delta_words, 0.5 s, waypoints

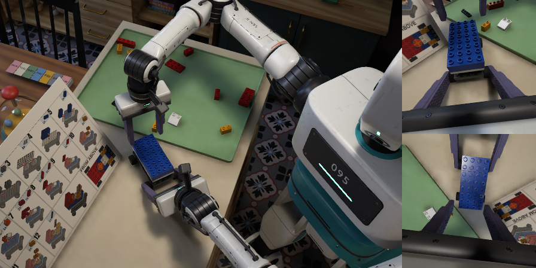R -95 1001 718, -1 100 0, -88 0 -47, 72. L -48 1090 627, -39 64 66, 86 0 51, 89. Base. Camera 1110, 4 81 59, 100 -5 0

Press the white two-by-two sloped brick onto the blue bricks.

R right 27 down 4 away 46 cw 20 L away 1 tipaway 0 close 10 B499500500
